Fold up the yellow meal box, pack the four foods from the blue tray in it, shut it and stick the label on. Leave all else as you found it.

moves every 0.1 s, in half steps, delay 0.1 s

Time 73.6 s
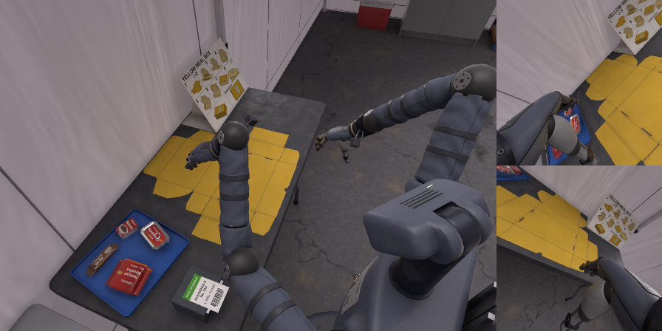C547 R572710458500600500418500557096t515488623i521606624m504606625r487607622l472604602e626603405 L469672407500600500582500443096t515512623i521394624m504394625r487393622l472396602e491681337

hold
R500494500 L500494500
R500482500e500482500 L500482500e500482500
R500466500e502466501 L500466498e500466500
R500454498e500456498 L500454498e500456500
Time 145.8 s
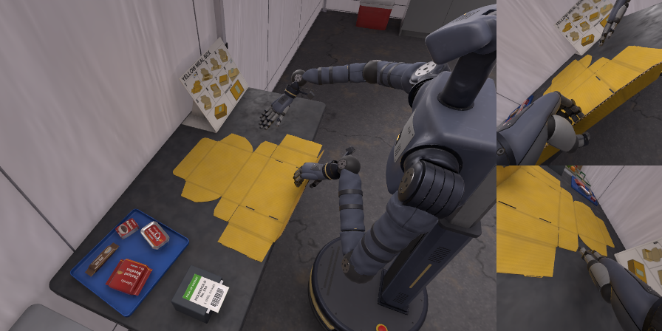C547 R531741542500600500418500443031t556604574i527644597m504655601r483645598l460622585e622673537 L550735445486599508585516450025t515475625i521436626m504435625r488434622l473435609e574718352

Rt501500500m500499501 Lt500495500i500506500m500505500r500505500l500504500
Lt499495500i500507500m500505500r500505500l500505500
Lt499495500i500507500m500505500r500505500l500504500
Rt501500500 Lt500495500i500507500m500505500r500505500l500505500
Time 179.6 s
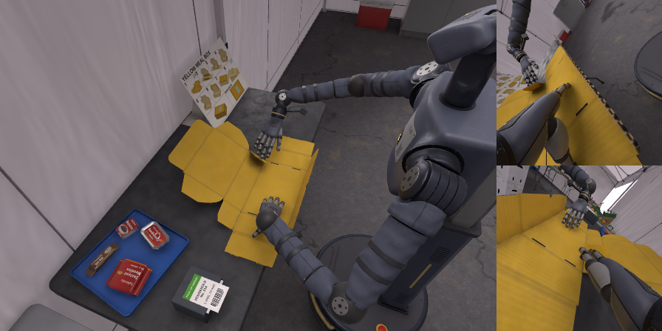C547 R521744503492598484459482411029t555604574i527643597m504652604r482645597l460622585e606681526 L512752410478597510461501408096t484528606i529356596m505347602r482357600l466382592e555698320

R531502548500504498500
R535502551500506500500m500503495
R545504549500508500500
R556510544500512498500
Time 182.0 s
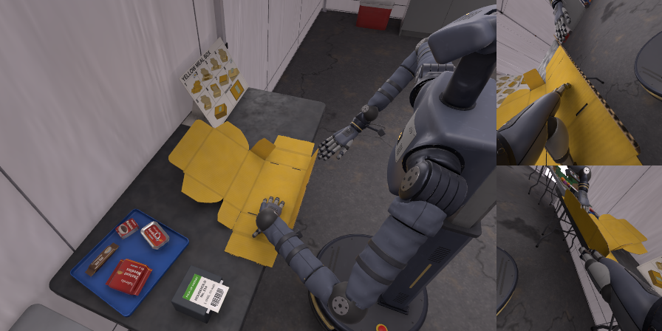C547 R592751495484598492414482451029t555604574i527643597m504652604r482645598l460622585e668652540 L512752410478597510461501408096t484528605i529356596m505347602r482357600l466382592e555698320

R481500488
hold
R496502499
hold
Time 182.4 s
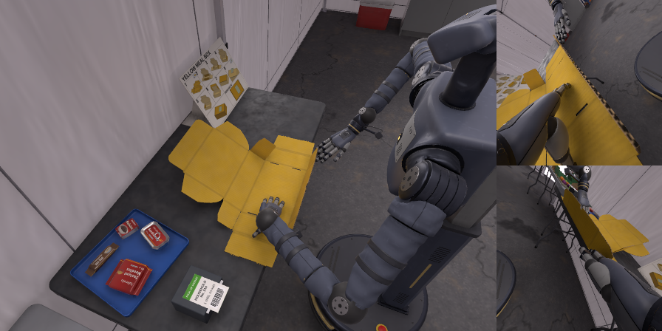C547 R589751492484598492414482452029t555604574i527643597m504652604r482645598l460622585e664654541 L512752410478597510461501408096t484528606i529356596m505347602r482357600l466382592e555698320

hold
R490500502
R485500506
R477498508500498500500r500501499
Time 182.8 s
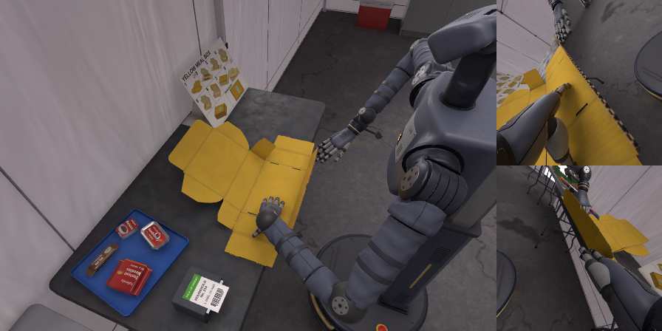C547 R588751492484598491414482452029t555604574i527643597m504652604r483645598l460622585e663654541 L513752410478597510461501408096t484528606i529356596m505347602r482357600l466382592e555698320

R471498509500496500500
R466498511500494500500r499501498
R466498511500492498500r499501498
R464498511500488498500
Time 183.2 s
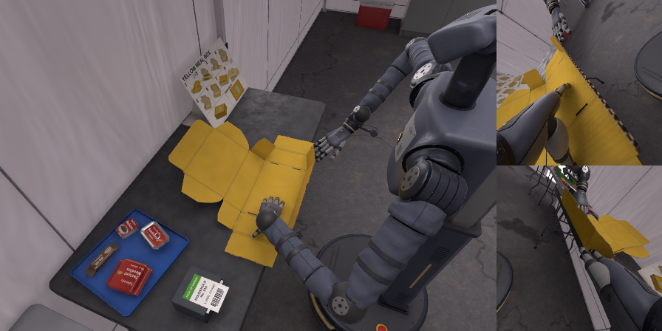C547 R583750494484598491416482449029t555604574i527643597m504652604r483645598l460622585e658653543 L513752410478597510461501408096t484528606i529356596m505347602r482357600l466382592e555698320

R460496512500486500500r499500499
R457496511500484500500
R455496511500480498500r499499501e450492506
R453496510500476498500m500502497r500500501
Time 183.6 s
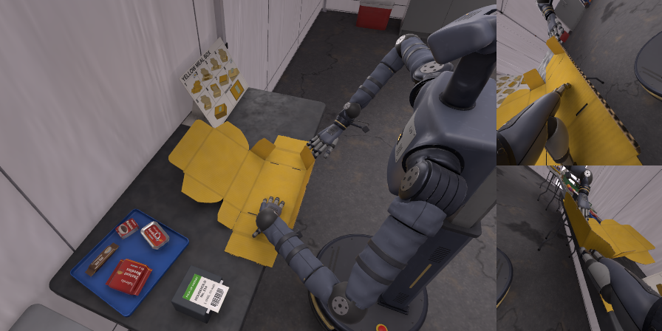C547 R576749496485598489422482440029t555604574i527643597m505652605r482645597l460622585e648651545 L513752410478597510461500408096t484528606i529356596m505347602r482357600l466382592e555698320

R452498506501474498500
R453498501502472500500m499503496e452506500
R457496500500472500500m499504494e462512497
R460496498500474498500m499504493e462516495
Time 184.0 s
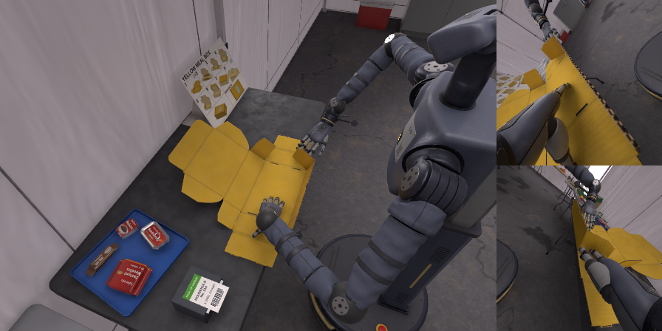C547 R566748498488598487435482426028t555604574i527643597m505650606r482645598l460622585e637651546 L513752410478597510461501408096t484528605i529356596m505347602r482357600l466382592e555698320

R455496493500474500500m499504493e457518494
R456500488500474500500m499504492e457520492
R460500487500476498500m499504492e456518490
R465500484500478498500m500503493e456512488
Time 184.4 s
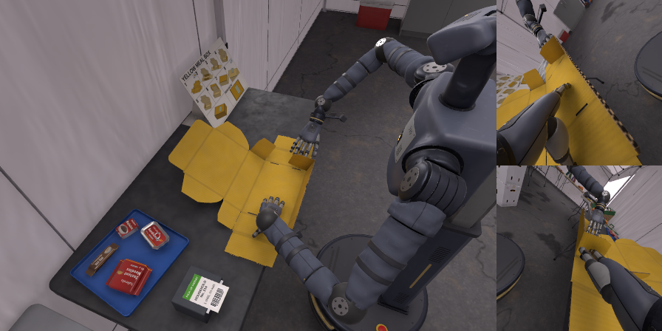C547 R558747496491598485452482414029t555604574i527643597m504652604r482645598l460622585e628654544 L513752410478597510461501408096t484528605i529356596m505347602r482357600l466382592e555699320

R468502479500480500500m500502495e456508488
R470502479500482500500m501502496
R470502479500484500500m501498503
R472502480500486500500m501499504
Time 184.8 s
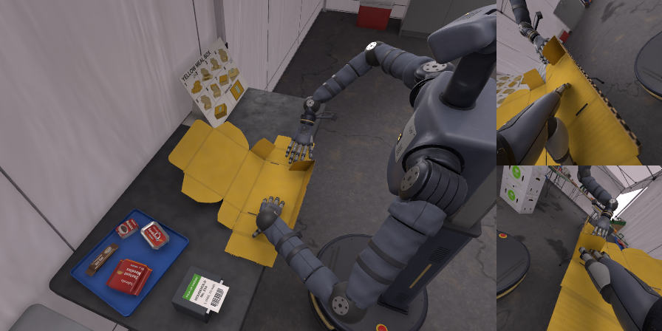C547 R552747492494598483466482408030t555604574i527643597m504655597r482645598l460622585e619657542 L513752410478597510461501408096t484528605i529356596m505347602r482357600l466382592e555698320

R480504484502490500500m500498505
R487504491502494500500m500498504
Rm500499502
hold
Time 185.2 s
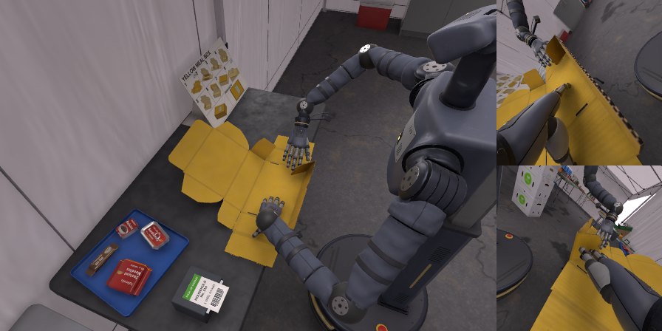C547 R548747489495598483473482405029t555604574i527643597m504653601r482645598l460622585e613658540 L513752410478597510461501408096t484528605i529356596m505347602r482357600l466382592e555698320

Rm500501500
R496502501
R499498513
R503494528501502498500
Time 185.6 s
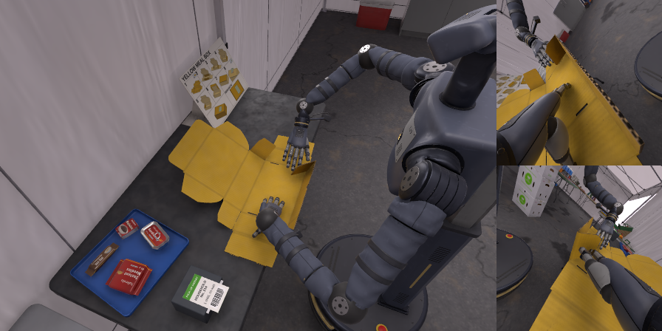C547 R548747489495598483474482405030t555604574i527643597m504654602r482645598l460622585e613658540 L513752410478597510461501408096t484528605i529356596m505347602r482357600l466382592e555698320

R509486543503506497500i500501500m500500499
R511476551503506497500
R508462548505508497500m500500499e529464516
R503450538507510496500e526456514
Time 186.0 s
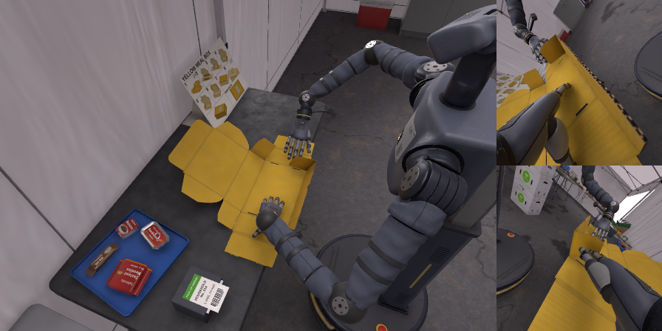C547 R551743499495599485469485406030t555604574i527644596m504653602r482645598l460622585e618655542 L513752410478597510461501408096t484528605i529356596m505347602r482357600l466382592e555698320

R499436529509512496500i500501499e528452514
R497426521509514496500e532450513
R494438508507516496500e525460508
R490462494505516497500
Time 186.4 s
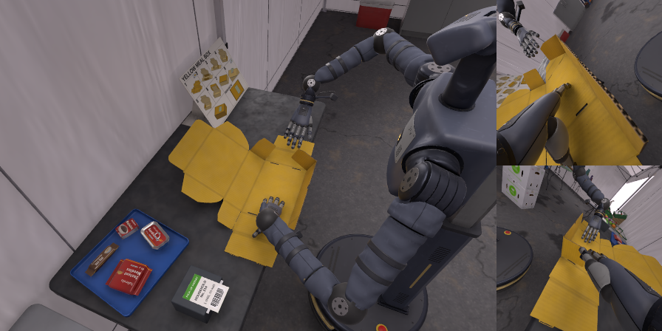C547 R551728505496600492460492409030t555604574i527645596m504653601r482645598l460622585e625645545 L513752410478597510461501408096t484528605i529356596m505347602r482357600l466382592e555699320

R479480474505518495500
R468484452505520495500
R457488436505520497500
R453490427505518497500
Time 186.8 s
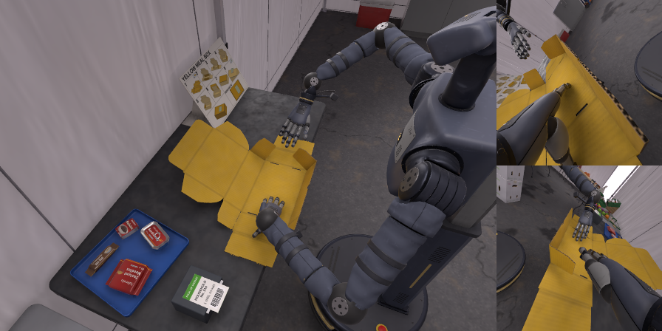C547 R546722496499600497445497416030t555604574i527645595m504653601r482645598l460622585e621638545 L513752410478597510461501408096t484528605i529356596m505347602r482357600l466382592e555699320

R455494429503518497500
R459498436501518498500e444490481
R463506443502516500500e450500482
R464516447500514500500e450508480
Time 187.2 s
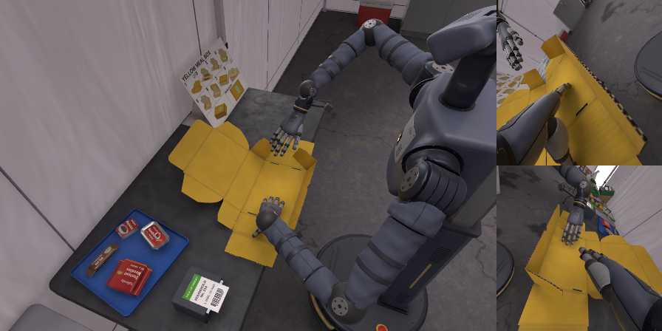C547 R537722482500600500435500424030t555604574i527645595m504653601r482645598l460622585e607635540 L513752410478597510461500408096t484528606i529356596m505347602r482357600l466382592e555698320

R466524447500514500500e447512476 Le500510506
R466530447500514500500e448518474
R466538447500514500500e454536474 Le500510508
R467544449500514500500e458548473
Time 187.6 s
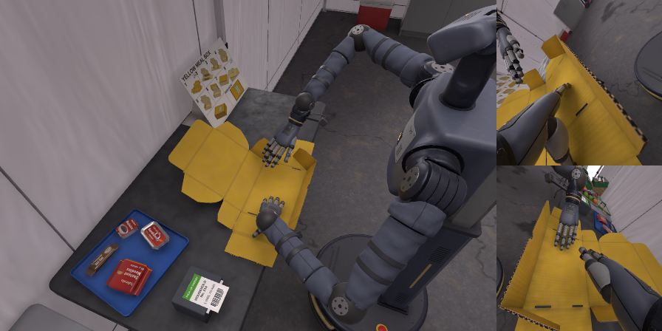C547 R531726471500600500429500430030t555604574i527645595m504653601r482645598l460622585e598637536 L513752410478597510461501408096t484528605i529356596m505347602r482357600l466382592e555698320

R469550452500514500500
R469550458498512500500
R473544466500510500500
R479534474500508500500
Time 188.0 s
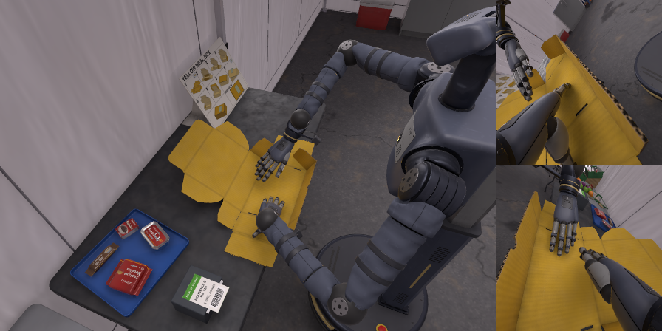C547 R525737460501600500422500438030t555604574i527645595m504653601r482645598l460622585e588651528 L513752410478597510461501408096t484528605i529356596m505347602r482357600l466382592e555699320

R486520485
R493510496
hold
hold
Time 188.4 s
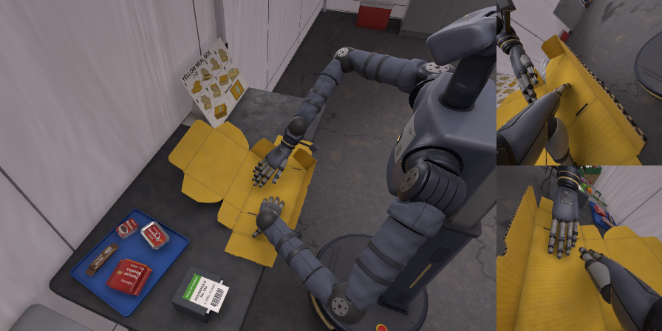C547 R523740458500600500421500439030t555604574i527645595m504653601r482645598l460622585e587654527 L513752410478597510461501408096t484528605i529356596m505347602r482357600l466382592e555699320

Rt502499500i500498502m500497503r500498502l501499502
Rt503495501i499491510m500496504r502492508l503497504
Rt506494502i498491510r502492508l503496505
Rt527481503r501494506l503494506
Rt528481502l502495505
